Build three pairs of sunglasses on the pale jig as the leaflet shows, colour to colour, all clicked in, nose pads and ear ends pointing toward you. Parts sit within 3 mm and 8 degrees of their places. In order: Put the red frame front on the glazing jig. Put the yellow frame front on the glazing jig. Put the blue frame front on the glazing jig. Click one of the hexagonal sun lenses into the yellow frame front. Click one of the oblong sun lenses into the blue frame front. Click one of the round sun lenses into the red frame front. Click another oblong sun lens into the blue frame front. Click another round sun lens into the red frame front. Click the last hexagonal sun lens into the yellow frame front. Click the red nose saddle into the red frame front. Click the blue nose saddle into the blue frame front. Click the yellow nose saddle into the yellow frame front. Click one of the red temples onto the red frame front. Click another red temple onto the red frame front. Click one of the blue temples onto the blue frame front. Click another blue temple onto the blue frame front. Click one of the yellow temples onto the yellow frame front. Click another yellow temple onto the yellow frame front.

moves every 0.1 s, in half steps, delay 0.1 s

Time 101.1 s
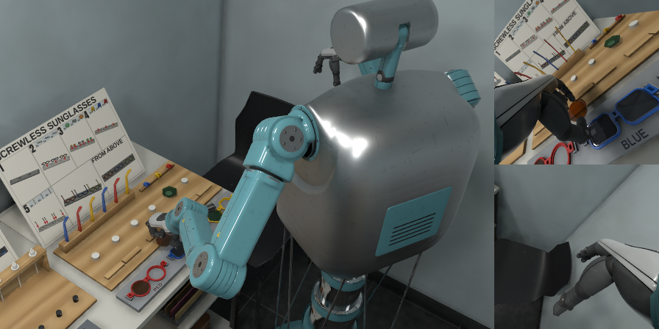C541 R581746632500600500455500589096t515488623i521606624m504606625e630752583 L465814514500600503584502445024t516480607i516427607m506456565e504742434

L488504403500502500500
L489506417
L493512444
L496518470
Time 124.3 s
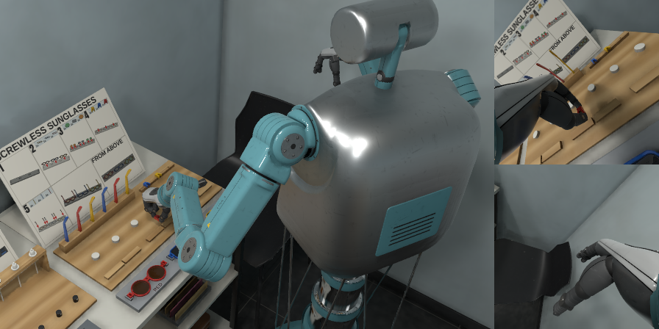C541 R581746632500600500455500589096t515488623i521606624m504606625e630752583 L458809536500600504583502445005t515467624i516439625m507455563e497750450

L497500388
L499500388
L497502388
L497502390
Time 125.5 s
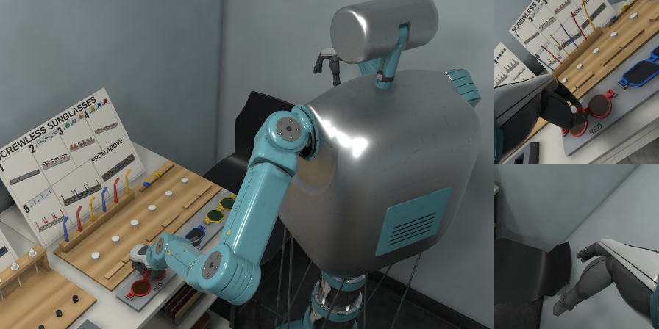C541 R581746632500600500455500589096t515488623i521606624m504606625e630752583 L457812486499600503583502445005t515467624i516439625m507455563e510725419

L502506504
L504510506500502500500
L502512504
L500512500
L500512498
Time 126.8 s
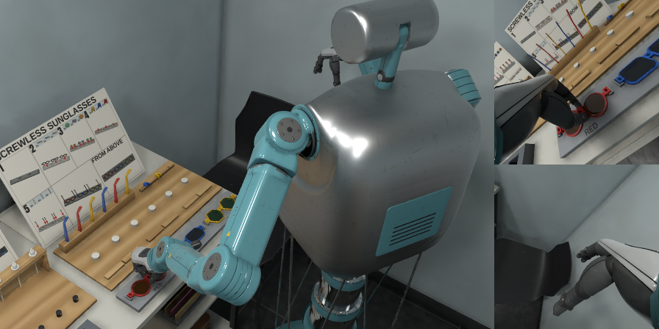C541 R581746632500600500455500589096t515488623i521606624m504606625e630752583 L458815486499600503582503443005t515467624i516438625m507455563e510727420

L500502500t500502500i500498500
Lt500503500i500498500
Lt500503500i500498500
Lt500503500m500500501
L500498500t500503500i500499500m500501505
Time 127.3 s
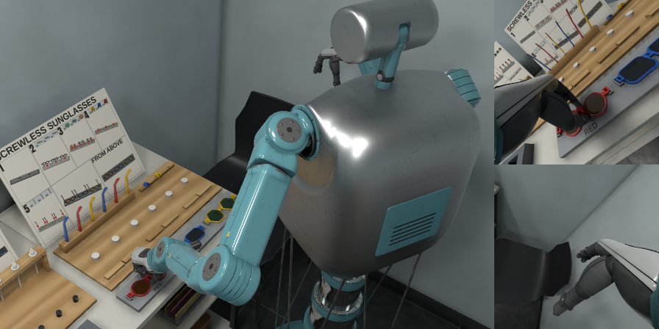C541 R581746632500600500455500589096t515488623i521606624m504606625e630752583 L458816486499600503582502443010t515471624i515436625m507455563e510727420

L500488500i500498500m500501506
L504476500
L520472503e509482487
L535478512m500500502e515490489
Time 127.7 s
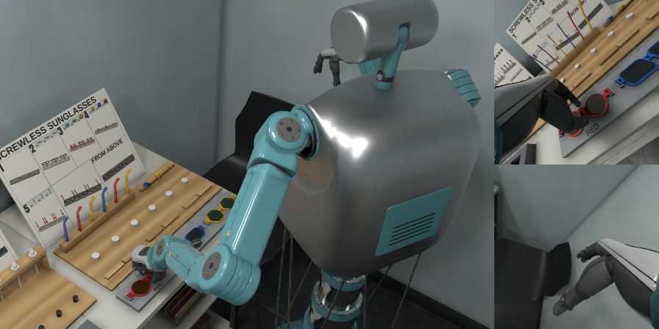C541 R581746632500600500455500589096t515488623i521606624m504606625e630752583 L458813487499600503582503443013t515473624i516433625m507456568e510725419

L521486549498498498500m500500502e495520512
L499492586m500500502e466546538
L485496607498500498500m500500502
L483496609498500498500m500500502
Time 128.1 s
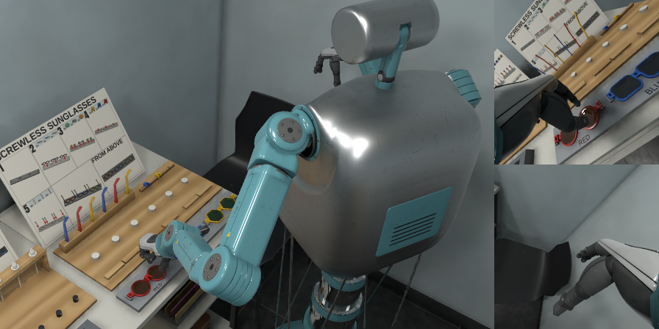C541 R581746632500600500455500589096t515488623i521606624m504606625e630752583 L462810496500600503583501444014t515473624i516433625m507456570e508729422

L483496607498500498500m500500502
L485496607m500500502
L483496609500500498500m500500502
L483496609500500498500
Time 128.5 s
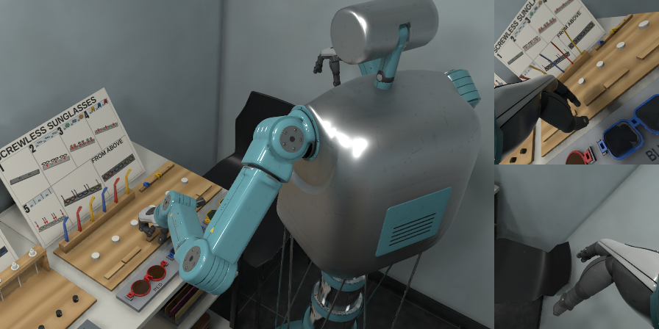C541 R581746632500600500455500589096t515488623i521606624m504606625e630752583 L458809519501600501583500444014t515473624i516433625m507457573e498741437

L483494609498500498500
L485494609498500498500e472532602
L485494609
L483496607500500498500
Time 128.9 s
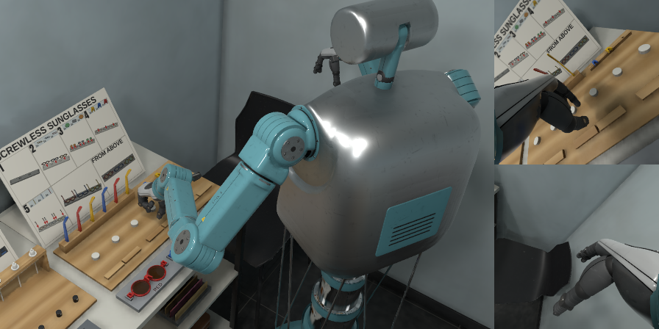C541 R581746632500600500455500589096t515488623i521606624m504606625e630752583 L455808539502600499583498444013t515473624i516433625m507457574e491750458

L483496607
L481494605500500498500
L472496594
L463498576498500500500
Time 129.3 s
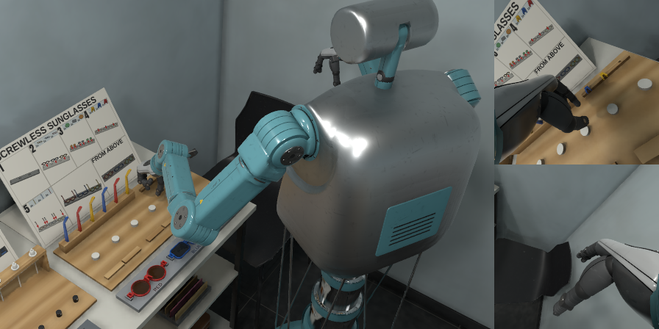C541 R581746632500600500455500589096t515488623i521606624m504606625e630752583 L451808565504600498583495444013t515473624i516433625m507457574e489754482

L467506548
L477512523
L490510507
L496502500
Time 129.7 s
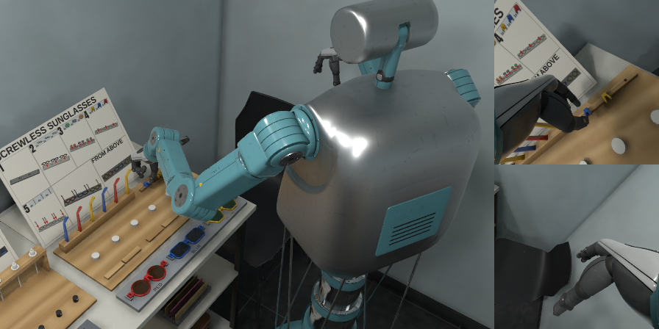C541 R581746632500600500455500589096t515488623i521606624m504606625e630752583 L444809576505600497583494445013t515473624i516433625m507457574e488752496

hold
hold
L500516500502498500500t500501500i499499500
L500530500502496498500
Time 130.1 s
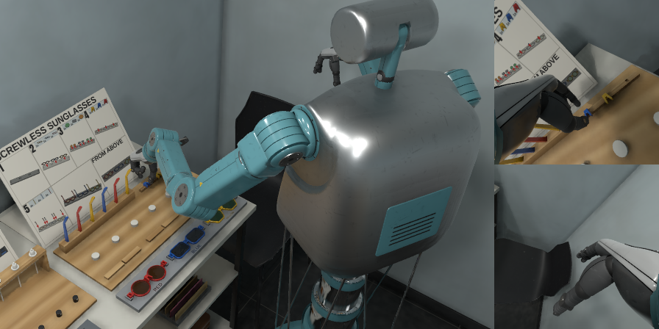C541 R581746632500600500455500589096t515488623i521606624m504606625e630752583 L444809576504600497583495444013t515473624i516433625m507457574e488752496

L500532500
L500522502
hold
L500504500
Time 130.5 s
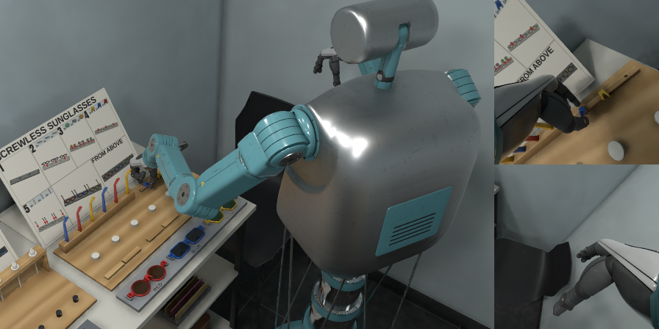C541 R581746632500600500455500589096t515488623i521606624m504606625e630752583 L444815576505600498584494446015t515474624i515432625m507457574e490752498

hold
hold
Lt500498500i500501500
L502500500t500496500i500503500
hold
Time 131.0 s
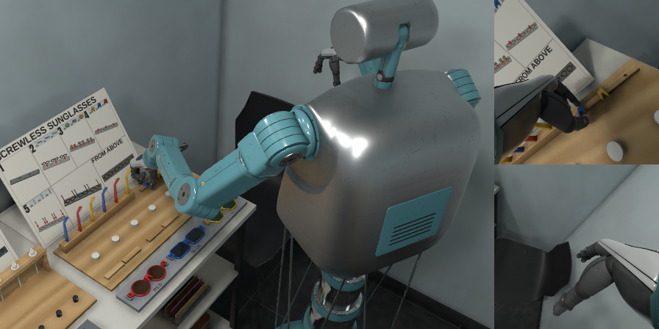C541 R581746632500600500455500589096t515488623i521606624m504606625e630752583 L444815576505600498584495446014t515474624i515432625m507457574e490752498

Lt500497500i500504500
Lt500497500
Li500504500
Lt500497500i500504500
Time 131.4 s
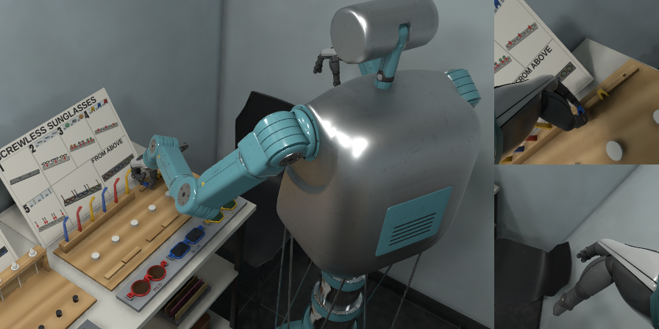C541 R581746632500600500455500589096t515488623i521606624m504606625e630752583 L444815576505600498584495446008t515470624i515436625m507457574e490752498

Lt500497500i500502500
Lt500498499
L500500500t501495498i501505498m500500498
Lt501491497i502510497m500500497
Lm500500497
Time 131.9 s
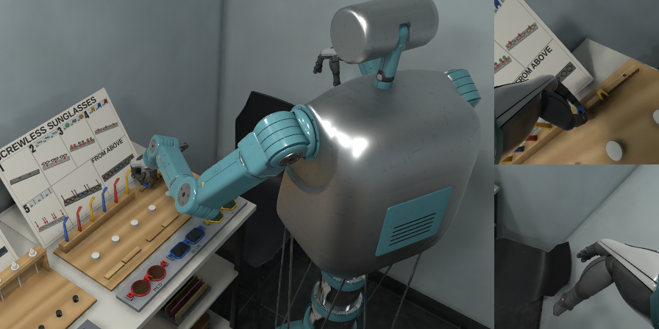C541 R581746632500600500455500589096t515488623i521606624m504606625e630752583 L444815576505600498584495446006t515468624i515438625m507457574e490752498

L500498500m500500497
L500490500m500500497
L500482500m500500497
L500476500m500500497
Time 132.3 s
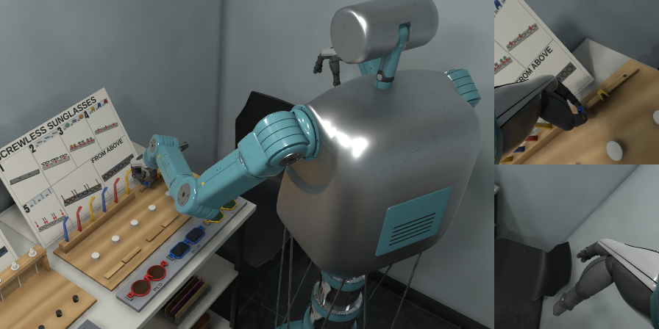C541 R581746632500600500455500589096t515488623i521606624m504606625e630752583 L444814577505600498584495446005t515467623i516439625m507456569e490752497

L500474500
L500482500m500500497
hold
Lm500500497
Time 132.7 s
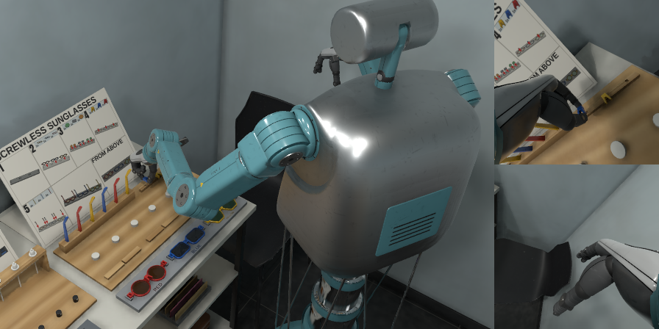C541 R581746632500600500455500589096t515488623i521606624m504606625e630752583 L444810576505600498584495446005t515467623i516439625m507456566e489752496

hold
L502500498
L513500479m500499499
L525500456500498500500
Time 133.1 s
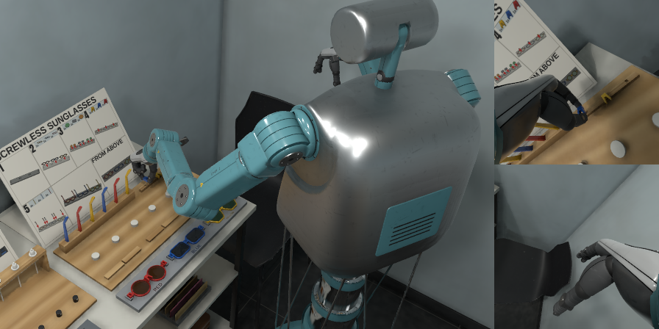C541 R581746632500600500455500589096t515488623i521606624m504606625e630752583 L444810576505600498584495446005t515467623i516439625m507456563e489752496

L542500431
L555500414498496498500e510510403
L560500406498496496500
L560500406498496496500
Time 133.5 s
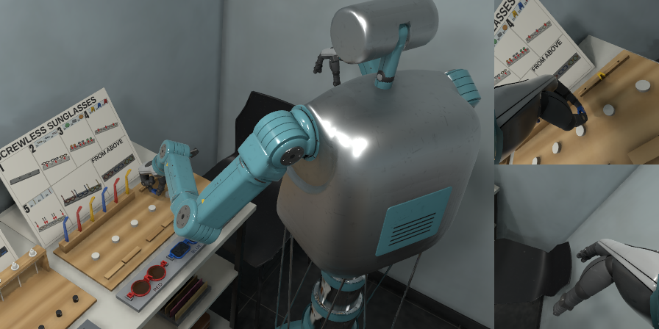C541 R581746632500600500455500589096t515488623i521606624m504606625e630752583 L454809561506600498585494448005t515467623i516439625m507455563e491755481

L560502404
L560502404498496498500
L560500404498496496500
L560500406500496496500
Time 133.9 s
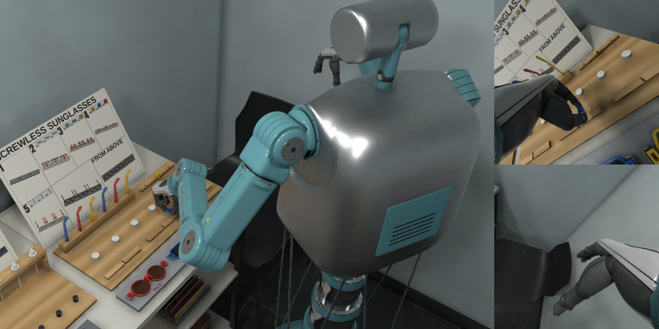C541 R581746632500600500455500589096t515488623i521606624m504606625e630752583 L467809540507600497586493450005t515467623i516439625m507455563e496754459

L557502410500496498500e531470414
L549506421498496498500e530470428
L535514446
L518518473
